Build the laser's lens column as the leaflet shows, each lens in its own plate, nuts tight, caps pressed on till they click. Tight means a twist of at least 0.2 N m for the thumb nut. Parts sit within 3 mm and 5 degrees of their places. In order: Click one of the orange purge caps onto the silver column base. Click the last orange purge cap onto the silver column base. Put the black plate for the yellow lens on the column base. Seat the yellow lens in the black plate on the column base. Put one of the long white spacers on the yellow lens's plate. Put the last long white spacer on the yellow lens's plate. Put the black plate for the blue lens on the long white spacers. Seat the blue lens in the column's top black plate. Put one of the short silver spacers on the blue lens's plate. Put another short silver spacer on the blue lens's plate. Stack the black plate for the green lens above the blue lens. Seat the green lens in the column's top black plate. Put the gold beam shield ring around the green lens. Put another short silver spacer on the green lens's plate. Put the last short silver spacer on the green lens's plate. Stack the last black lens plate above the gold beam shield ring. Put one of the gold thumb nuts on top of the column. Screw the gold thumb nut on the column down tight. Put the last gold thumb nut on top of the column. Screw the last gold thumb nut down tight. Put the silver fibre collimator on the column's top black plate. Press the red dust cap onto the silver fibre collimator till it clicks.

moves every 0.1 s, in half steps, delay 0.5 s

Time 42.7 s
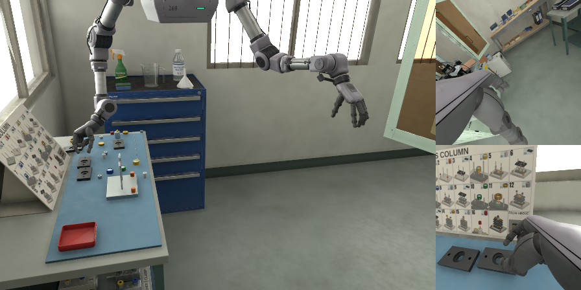C524 R360660585515578439401507485015t515526624i522567626m505543574r489540566l473538559e370550648 L626608563500600500450500587096t515512623i526395624m505394625r484394622l460398603e558565642

R501526494
R501532494
R501524497
hold
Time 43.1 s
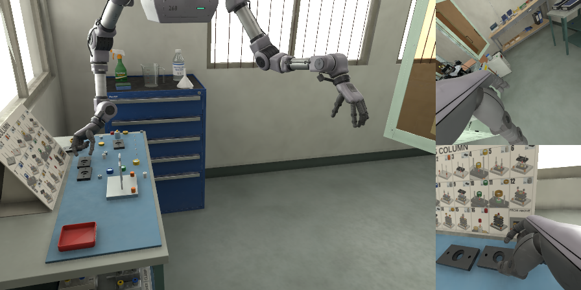C524 R360663584515578439401507485030t515516625i523578626m505543574r489540566l473538559e371553645 L626608563500600500450500587096t515512623i526395624m505394625r484394622l460398603e558565642

hold
hold
Rt500502500i500499500
Rt500506500i500496500
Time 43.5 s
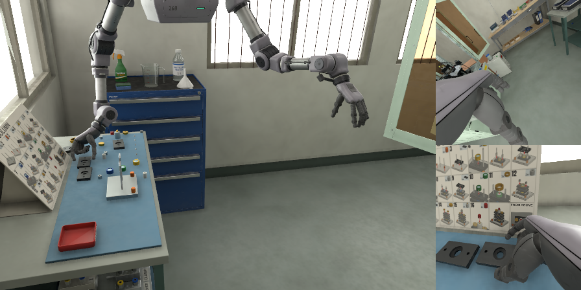C524 R360669583515578439401507485042t515507625i524585626m505543574r489540566l473538559e374557641 L626608563500600500450500587096t515512623i526395624m505394625r484394622l460398603e558565642

Rt500505500
Ri500496500
Rt500502500i500495500
Rt500502500i500495500
Rt500502500i500495500
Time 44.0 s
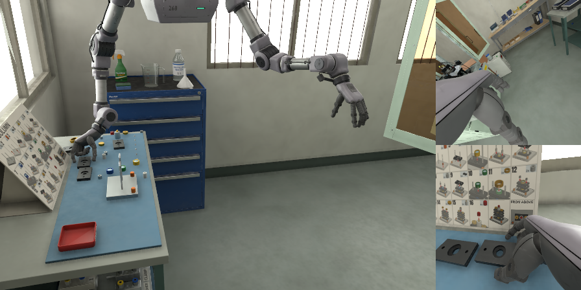C524 R360669583515578439401507485040t515509625i524584626m505543574r489540566l473538559e374557641 L626608563500600500450500587096t515512623i526395624m505394625r484394622l460398603e558565642

Rt500503500i500495500
Rt500504500i500494500
Rt500499500i500499500
Rt500510499i499489498m500500499r500500499l500500499
